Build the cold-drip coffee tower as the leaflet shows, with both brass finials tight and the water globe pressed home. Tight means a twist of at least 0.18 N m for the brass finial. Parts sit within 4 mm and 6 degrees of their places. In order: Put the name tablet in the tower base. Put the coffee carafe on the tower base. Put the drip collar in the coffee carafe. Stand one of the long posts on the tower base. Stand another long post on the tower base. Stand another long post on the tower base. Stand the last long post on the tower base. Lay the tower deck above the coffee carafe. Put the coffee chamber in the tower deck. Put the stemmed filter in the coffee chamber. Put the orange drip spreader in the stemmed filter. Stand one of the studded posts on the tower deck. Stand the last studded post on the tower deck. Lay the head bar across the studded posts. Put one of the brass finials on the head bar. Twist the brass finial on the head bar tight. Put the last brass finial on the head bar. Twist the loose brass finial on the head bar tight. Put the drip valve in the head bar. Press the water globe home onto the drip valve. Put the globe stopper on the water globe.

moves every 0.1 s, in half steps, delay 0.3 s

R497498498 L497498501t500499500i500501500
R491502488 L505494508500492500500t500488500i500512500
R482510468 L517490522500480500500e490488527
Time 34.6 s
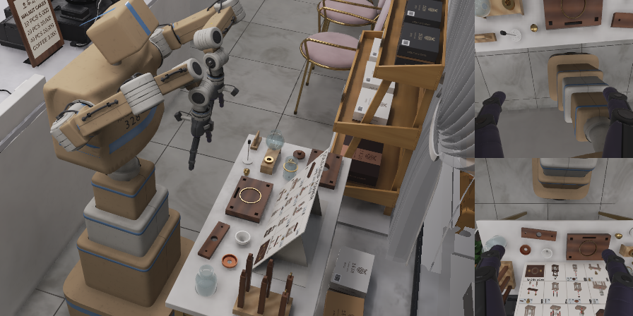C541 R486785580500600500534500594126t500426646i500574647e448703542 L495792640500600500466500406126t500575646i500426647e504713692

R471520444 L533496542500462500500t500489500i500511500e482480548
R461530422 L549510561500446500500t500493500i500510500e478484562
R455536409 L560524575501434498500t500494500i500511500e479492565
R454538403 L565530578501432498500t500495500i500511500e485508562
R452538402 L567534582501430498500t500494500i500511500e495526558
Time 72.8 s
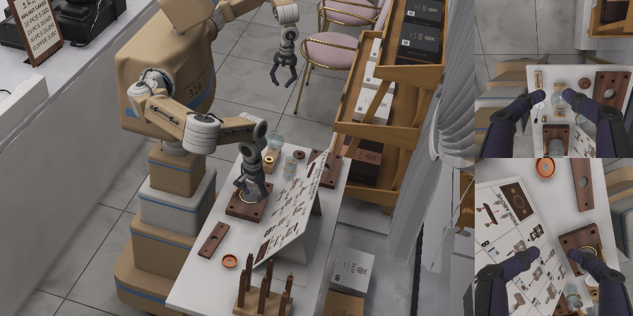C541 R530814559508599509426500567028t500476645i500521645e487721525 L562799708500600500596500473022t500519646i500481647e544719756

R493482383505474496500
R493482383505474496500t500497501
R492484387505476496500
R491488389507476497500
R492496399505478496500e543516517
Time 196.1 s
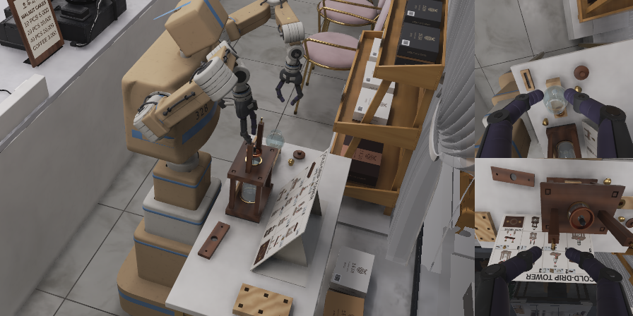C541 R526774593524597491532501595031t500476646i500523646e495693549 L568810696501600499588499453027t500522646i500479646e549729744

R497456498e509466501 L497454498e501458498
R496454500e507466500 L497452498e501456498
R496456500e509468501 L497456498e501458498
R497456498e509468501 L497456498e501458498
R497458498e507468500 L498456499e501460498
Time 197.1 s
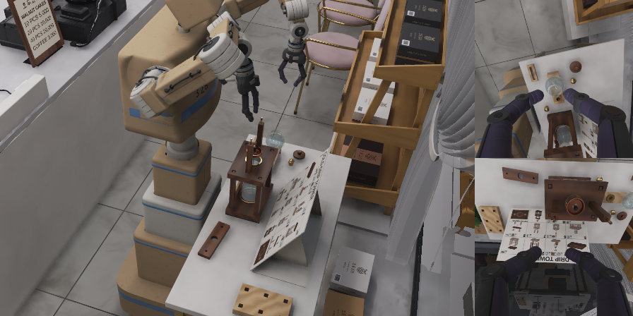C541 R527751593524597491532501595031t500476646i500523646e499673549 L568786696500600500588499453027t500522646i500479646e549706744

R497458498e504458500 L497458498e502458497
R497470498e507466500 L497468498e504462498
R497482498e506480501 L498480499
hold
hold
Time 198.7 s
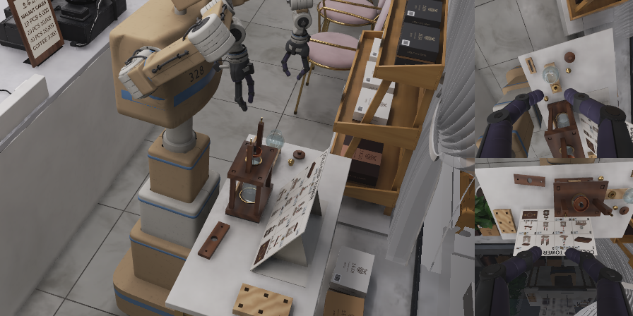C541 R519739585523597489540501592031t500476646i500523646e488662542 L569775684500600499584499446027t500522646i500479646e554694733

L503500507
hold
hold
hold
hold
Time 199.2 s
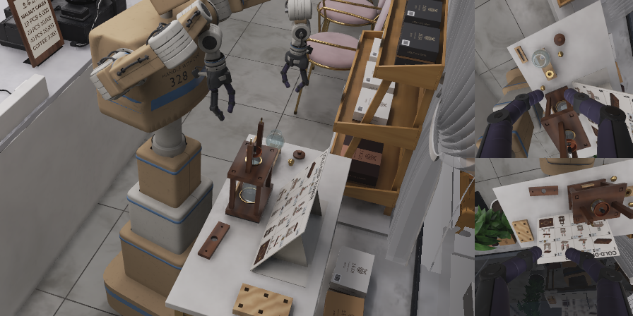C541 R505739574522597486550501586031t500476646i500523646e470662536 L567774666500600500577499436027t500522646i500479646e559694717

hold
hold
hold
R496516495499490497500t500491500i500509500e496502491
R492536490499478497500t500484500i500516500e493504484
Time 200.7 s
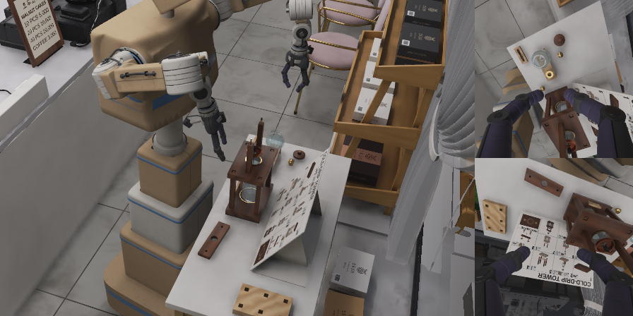C541 R503774569532595499500501600062t500460646i500539646e476679525 L567774666500600499577499436027t500522646i500479646e559694717

R491610480501456494500
R492608479503456492500
R492610479503456492500
R492610479503456492500
R492608479504456493500
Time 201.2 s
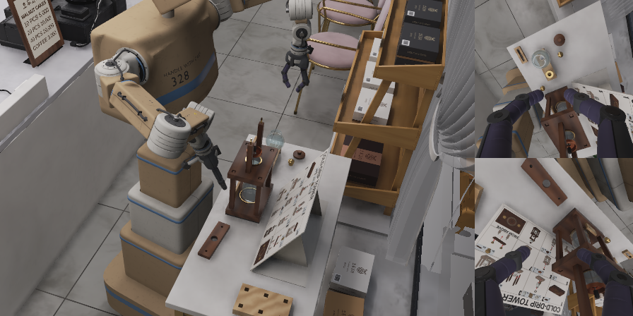C541 R502802565534593515462499592062t500460646i500539646e466713507 L567774666500600499577499436027t500522646i500479646e558694717

R494608480505456491500e479556508
R494606480505456491500
R495608481506456494500
R496600483505460496500
R496592488505466496500e515562544
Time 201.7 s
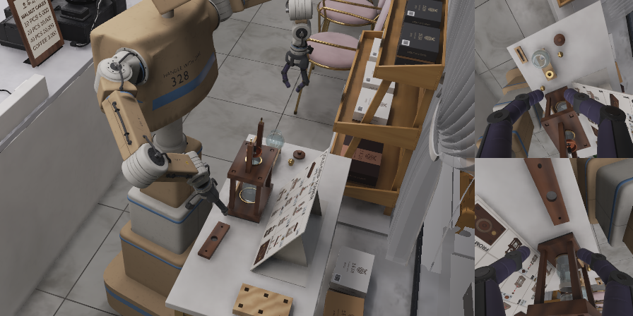C541 R500831561529591530429499571062t500460646i500539646e453733504 L567774666500600499577499436027t500522646i500479646e558694717

R495570490502476497500e509552539
R494548494501486498500
R498522496
hold
R498498499498500499500
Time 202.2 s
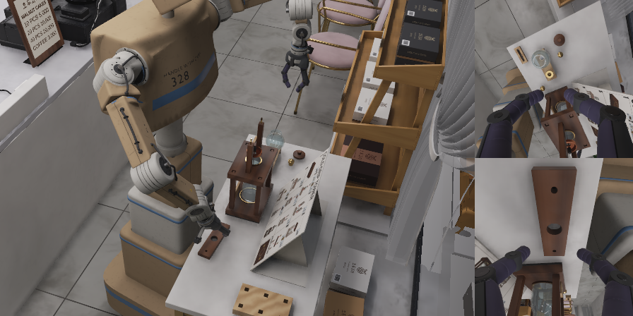C541 R499856557520588542410499544062t500460646i500539646e456747513 L567774666500600500577499436027t500522646i500479646e558694717

hold
R497500501
R497514501
R497530501t500504500i500496500
R497532501t500509499i500488498
R500524500t500504500i500496500
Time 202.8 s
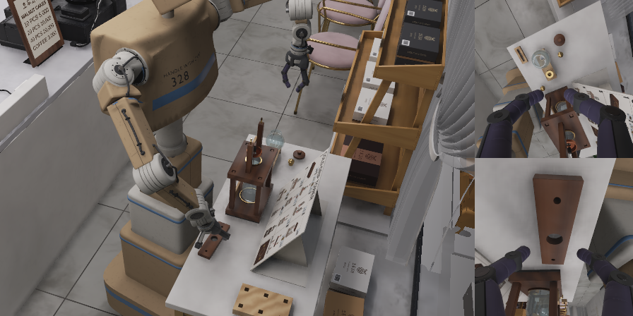C541 R499859557520588543409500542062t500460646i500539646e457749515 L567774666500600500577499436027t500522646i500479646e558694717

R498512499t500511498i500484497
R498504499t500498501i500503501
Ri500504501
Rt500504500i500494500
R497498501t500519495i500473492
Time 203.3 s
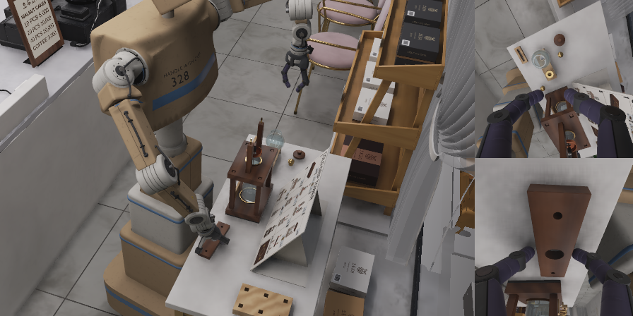C541 R499866557519588543409500542047t500467645i500531646e457754520 L567774666500600500577499436027t500522646i500479646e558694717

Rt500531489i500457481
Rt500532487i500456477
Rt500533486i500455476
hold
hold
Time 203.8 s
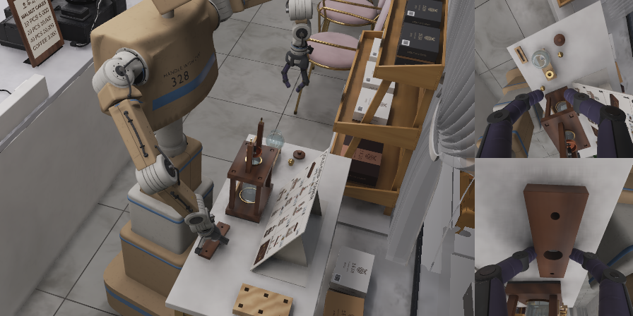C541 R499866557520588542409500542039t500471645i500527645e457754520 L567774666500600500577499436027t500522646i500479646e558694717

R497474501t500532487
R497450501
R499422497
R498404499
R498390499
R499388502e491424457
R499386502
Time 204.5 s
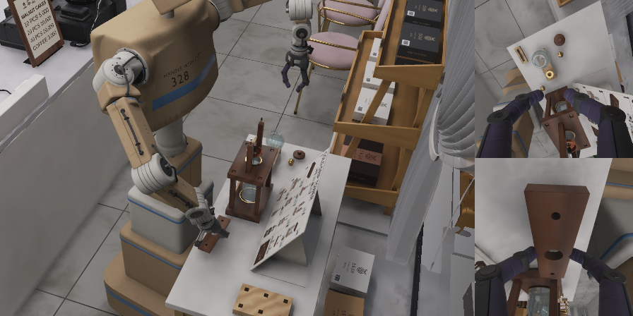C541 R499852557520589542409501542039t500471645i500527645e455745511 L567774666500600500577499436027t500522646i500479646e558694717

R499386502
R499386502
R497384501
R497386501
R497384501e490426486
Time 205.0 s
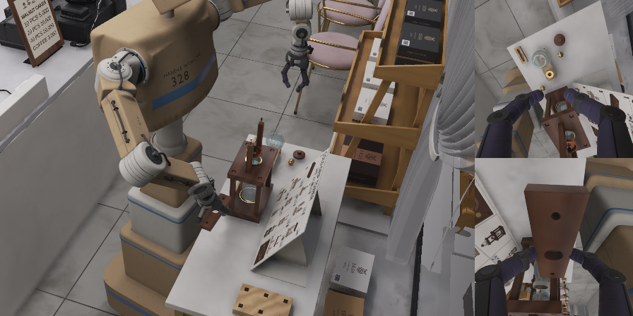C541 R499823557520589542409501542039t500471645i500527645e450726501 L567774666500600500577499436027t500522646i500479646e558694717

R499386502e492424490
R501384506
R508386514
R516392527501498503500
R528402546501496503500
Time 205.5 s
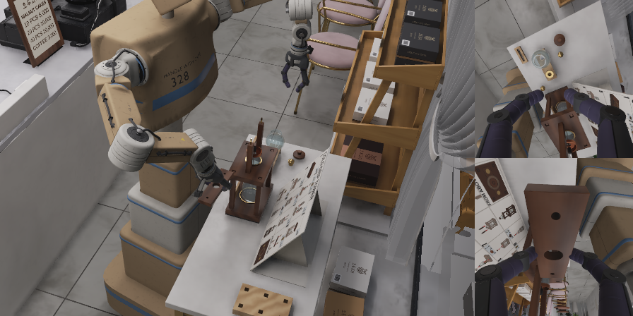C541 R499797557521588542409501542039t500471645i500527645e447711497 L567774666500600500577499436027t500522646i500479646e558694717

R538418564502494501500
R548442579500494500500
R554462588500494500500e590468556
R559478595500492500500e595478566
R559490595500492500500e591492570
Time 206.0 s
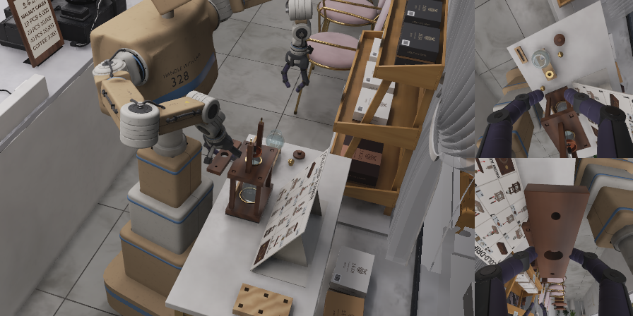C541 R506773567519588543408500540039t500471645i500527645e452696500 L567774666500600500577499436027t500522646i500479646e558694717

R558498597501494498500e585502576
R557500594501494498500
R554504588501494498500
R550510578501496498500
R535516554501498498500
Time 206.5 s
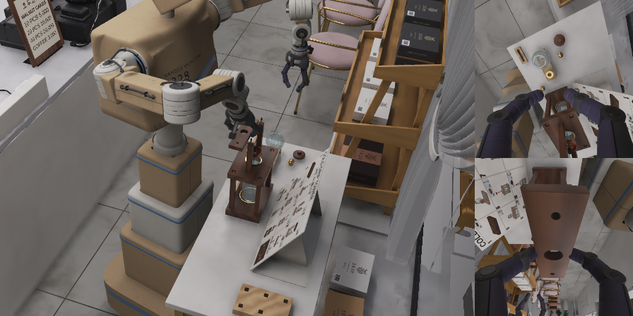C541 R521770592516589543406500534039t500471645i500527645e475691518 L567774666500600500577499436027t500522646i500479646e558694717

R519518533
R506510513
R499502502501500498500
R497498498
R497498498501500498500
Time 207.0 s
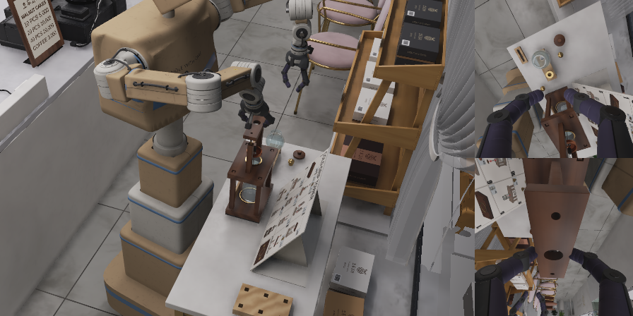C541 R531773607514589544405499531039t500471645i500527645e488695534 L567774666500600500577499436027t500522646i500479646e558694717

hold
hold
R498498499
R497502501
R496506500
R496506500
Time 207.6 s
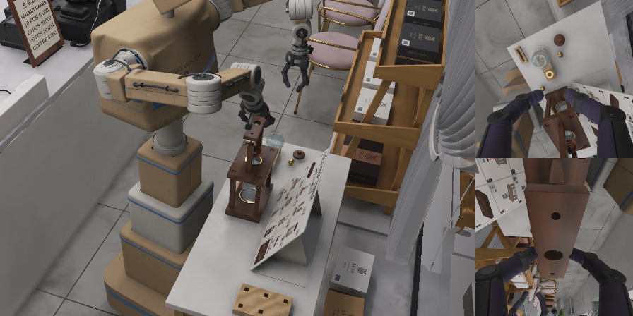C541 R531774607515588545405500531039t500471645i500527645e488695534 L567774666500600499577499436027t500522646i500479646e558694717

R497504498
R497504501
R497504501
R496506500
R496506500
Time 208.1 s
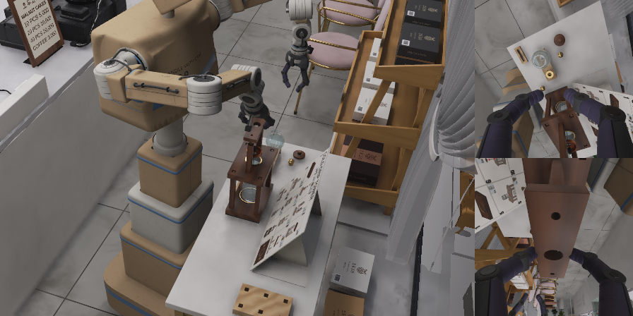C541 R532775607515588545405500531039t500471645i500527645e488696534 L567774666500600499577499436027t500522646i500479646e558694717

R496506500
R497506498
R497506498
R497506498
R496508500
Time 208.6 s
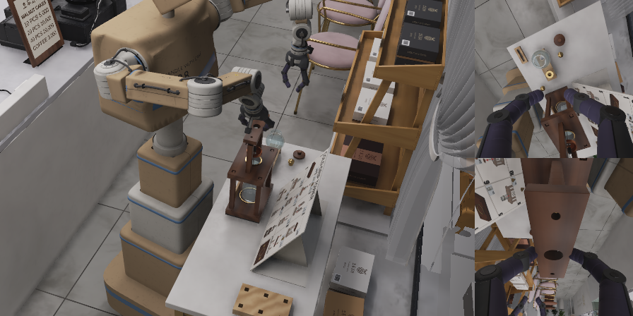C541 R531778607515588545405500531039t500471645i500527645e489698535 L567774666500600499577499436027t500522646i500479646e558694717

R496508500
R496508500
R496506500
R497506501
R498504499
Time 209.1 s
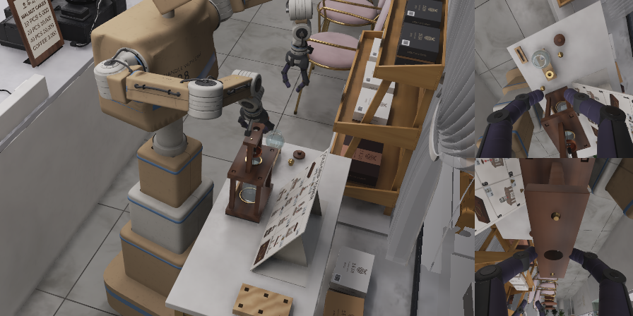C541 R531780607515588545405500531039t500471645i500527645e489700535 L567774666500600499577499436027t500522646i500479646e558694717

hold
hold
hold
Rt500517495i500475491
Rt500499500i500499500
Rt500498500i500502500
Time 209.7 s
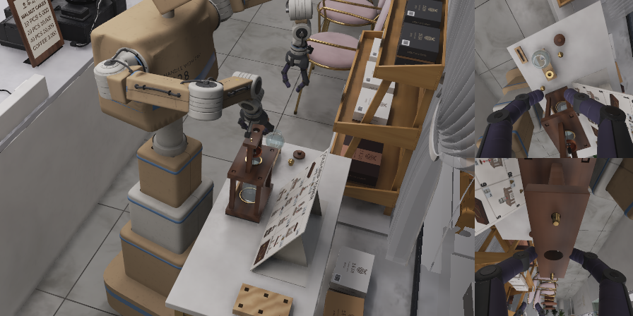C541 R532782607515588545405500531039t500471645i500527645e489701535 L567774666500600499577499436027t500522646i500479646e558694717

Rt500496500i500503500
Rt500497500i500503500
hold
Rt500499500
Ri500502500
R496486500t500496501i500506501 L490504496500494500500t500508500i500492500
R495464497 L479516489500484500500e505498489
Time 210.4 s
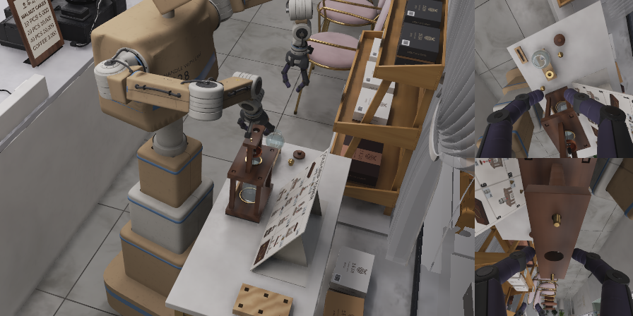C541 R532782607515588545405500531048t500466645i500531646e489701535 L567774666500600499577499436027t500522646i500479646e558694717

R484454476497500501500t500496501 L466540483500474500500
R466458444492500502500e473456467 L455566477500466500500
R453472419488500504500i500501500e463458454 L450586474500460500500
R446484405487500506500t500499500i500501500e455466447 L447598472500458500500
R444494404487500506500e453476447 L449600473500458500500
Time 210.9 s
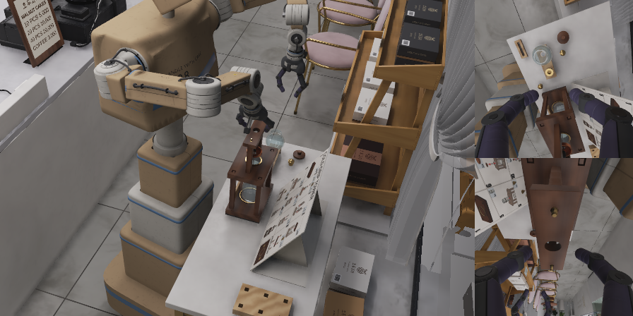C541 R530776604515589543405501531058t500463646i500537647e488697533 L563781664500600500585500447041t500529646i500471646e559694715

R442496400484500507500 L448602475498458499500
R442498403484500507500 L448600475498460499500
R442500403484500507500 L446600476498460499500
R443500401485502505500 L449600476498458499500
R442500400485502505500 L450602474498458499500
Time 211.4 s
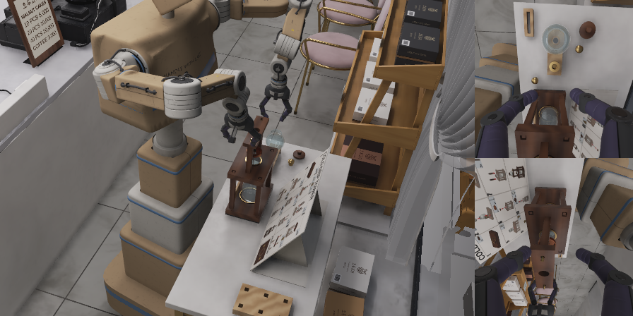C541 R517773580511594532405501531059t500461646i500537647e476689520 L550807657500600500598500481042t500530646i500471646e565709702

R442500400486500508500e440488463 L450602474498460499500
R442500400486500508500e441486470 L450602474498460499500
R442500403484500507500 L453600478498462499500
R444500404484500507500 L458596481498466499500
R445500402484500507500 L467584484498472499500
